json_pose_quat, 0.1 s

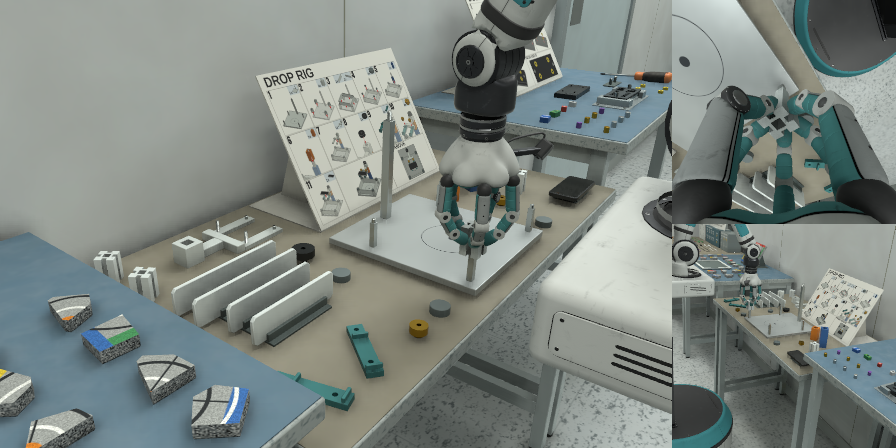R 355 -85 96, 0 -4 -100, 0 100 -4, 19, tips 0 -21 145, 18 -6 146, 8 13 144, -9 13 145, -20 -6 146. Base. Camera 36 642 471, 56 -71 -42, -79 -62 0
{"arm": {"position": [0.355, -0.085, 0.096], "rotation": [0.001, -0.002, -1.000, 0.022], "gripper": 0.019, "thumb": [0.000, -0.021, 0.145], "index": [0.018, -0.006, 0.146], "middle": [0.008, 0.013, 0.144], "ring": [-0.009, 0.013, 0.145], "little": [-0.020, -0.006, 0.146]}, "base": [0.000, 0.000, 0.000]}

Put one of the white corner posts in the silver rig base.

{"arm": {"position": [0.355, -0.086, 0.094], "rotation": [0.001, -0.003, -1.000, 0.022], "gripper": 0.004, "thumb": [0.000, -0.006, 0.136], "index": [-0.005, 0.002, 0.130], "middle": [0.004, -0.006, 0.133], "ring": [-0.005, -0.006, 0.134], "little": [0.000, 0.001, 0.133]}}
